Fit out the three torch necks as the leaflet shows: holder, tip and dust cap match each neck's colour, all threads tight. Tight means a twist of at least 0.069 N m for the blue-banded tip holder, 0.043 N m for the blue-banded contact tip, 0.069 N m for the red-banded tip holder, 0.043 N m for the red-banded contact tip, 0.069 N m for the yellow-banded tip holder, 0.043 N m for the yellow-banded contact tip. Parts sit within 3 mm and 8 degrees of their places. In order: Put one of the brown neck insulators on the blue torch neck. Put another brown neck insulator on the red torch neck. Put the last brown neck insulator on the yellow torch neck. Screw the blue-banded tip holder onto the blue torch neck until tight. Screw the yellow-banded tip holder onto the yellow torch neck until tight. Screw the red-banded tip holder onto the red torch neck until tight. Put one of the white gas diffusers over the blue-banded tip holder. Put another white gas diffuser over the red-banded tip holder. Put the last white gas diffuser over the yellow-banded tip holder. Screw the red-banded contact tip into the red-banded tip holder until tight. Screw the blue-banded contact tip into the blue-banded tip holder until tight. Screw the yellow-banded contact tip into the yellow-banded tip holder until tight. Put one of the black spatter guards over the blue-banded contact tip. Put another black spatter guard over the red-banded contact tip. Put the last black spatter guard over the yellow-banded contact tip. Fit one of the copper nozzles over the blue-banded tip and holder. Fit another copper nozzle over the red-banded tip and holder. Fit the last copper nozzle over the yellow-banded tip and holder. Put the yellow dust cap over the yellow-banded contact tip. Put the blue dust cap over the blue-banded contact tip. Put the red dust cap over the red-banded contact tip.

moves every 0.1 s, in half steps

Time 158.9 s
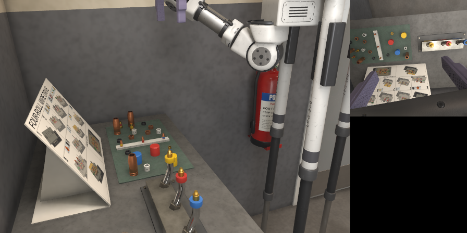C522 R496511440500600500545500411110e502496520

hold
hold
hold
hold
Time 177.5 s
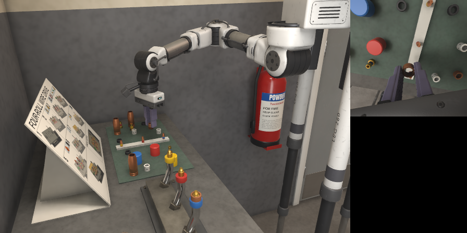C522 R474603480501600501431500572020e539531543

R526470400
R528470399
R528470399498500501500
R527470401
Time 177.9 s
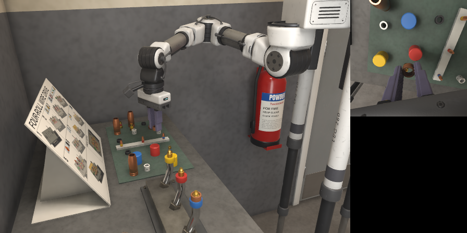C522 R479597461500600501431499572020e529527535

R526470400
R528472399
R528472399
R527470401
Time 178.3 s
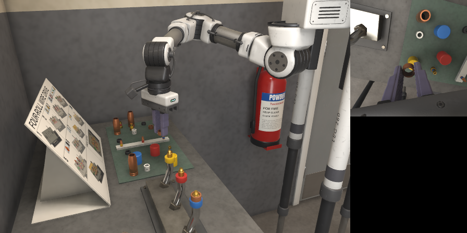C522 R485590436500600501431499572020e517522523

R527470401e447490430
R528470399e449486420
R528472399e454482416
R526472400
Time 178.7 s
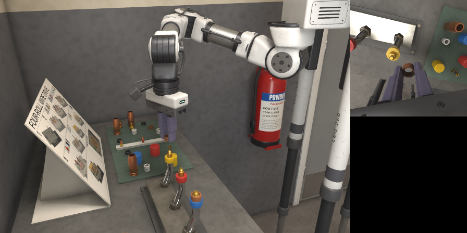C522 R491583414500600501431499572020e506518506

R528474399
R529480401
R526494404
R523512412
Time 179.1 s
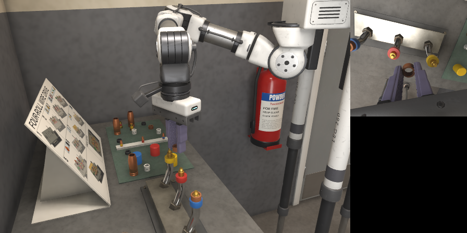C522 R497580393500600501431499572020e498515486

R517528441
R508536474
R503526492
hold
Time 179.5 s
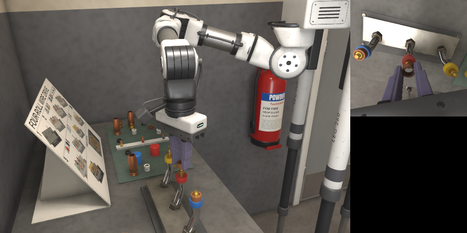C522 R499586387500600501431499572020e496518477

hold
hold
R498506501
R498514501
R500518500
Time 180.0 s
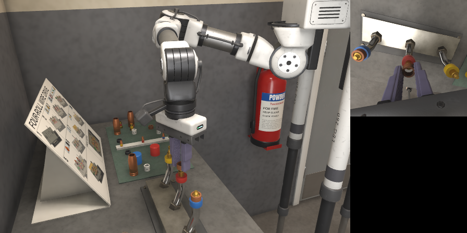C522 R498588387500600501431499572020e496519477

R500516500
R500514500
R500514500
R500512500
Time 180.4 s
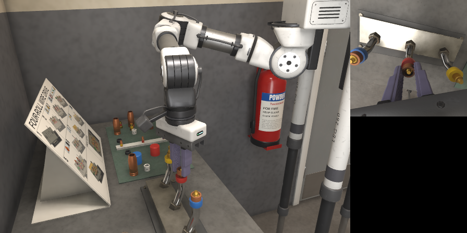C522 R498591387500600500431499572020e495520477

R502510499
hold
hold
R500502500501498497512
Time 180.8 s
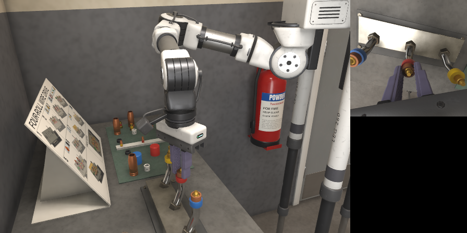C522 R498592387500600501431499572020e495520477

hold
R500502500500500500500
hold
hold
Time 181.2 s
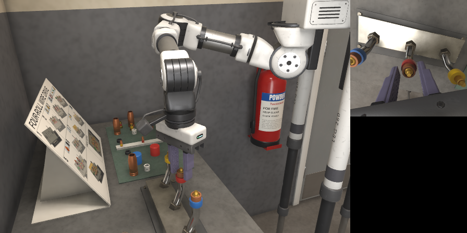C522 R498592387500600501431500572032e495521477

hold
R500496500
R500474500
R499450503
R497426512
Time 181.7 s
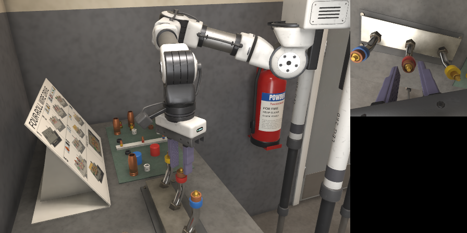C522 R498587387500600501431500572032e496518477

R493416528
R485436558
R479470587
R476500600e527510596
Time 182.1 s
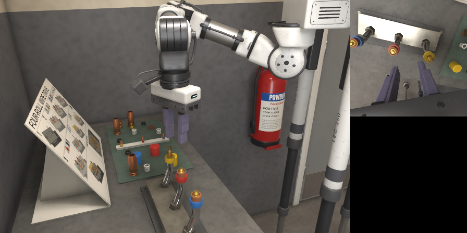C522 R496574399500600500431500572032e501512490

R477516601e529522595
R478524599
R478528599
R478530599
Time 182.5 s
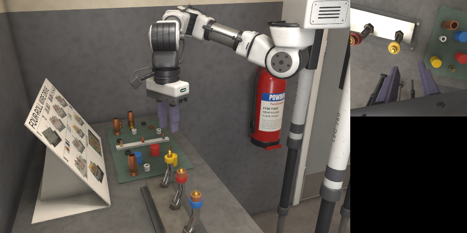C522 R491578421500600500431500572032e508517510

R478530599
R478530599
R475530598
R477530597
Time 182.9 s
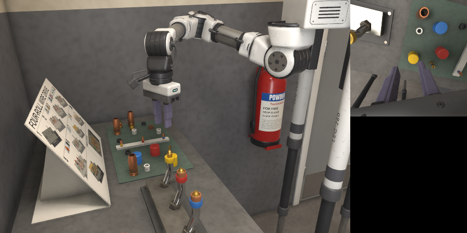C522 R486584440501600500431500572032e520522526

R478530599
R478530599
R476530600
R475530598
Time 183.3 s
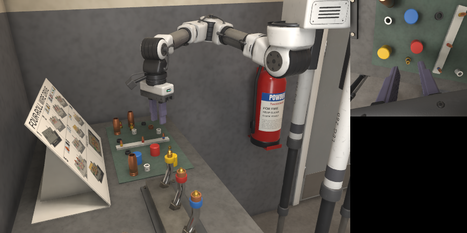C522 R481591464501600500431500572032e533527538

R477530597
R478530599e550524532
R476530600e549524530
R476530600e545524525
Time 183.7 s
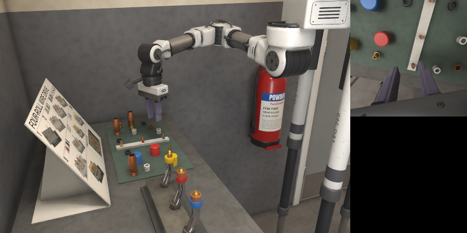C522 R476598486501600500431501572032e544532545

R478530599
R477532597
R476536595
R480542589
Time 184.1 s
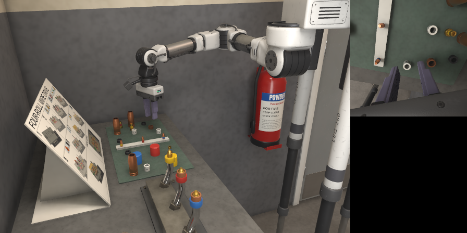C522 R471605507501600500431501572032e551537549

R481546577
R488544554
R495540527
R498522510
